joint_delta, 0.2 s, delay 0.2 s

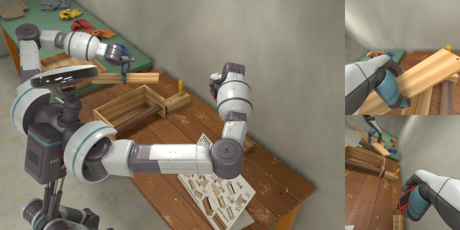R joints 126 62 -90 97 110 -63 -21, 747 -277 423, 3 2 -100, 57 82 3, 32, tips -1 31 149, 29 78 153, 8 89 155. L joints 143 60 -118 124 63 -85 103, 664 300 330, 1 -2 -100, -79 -62 0, 78, tips 21 -10 153, 29 -108 154, 6 -108 154. Torso joints 469. Base. Camera -428 -1016 1500, 57 50 -66, 65 -76 -1

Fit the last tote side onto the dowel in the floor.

R502501501501500499501485t519545485i501477491m500479493 L473461498488533406678485t504447487i499536494m501520497 B500500500
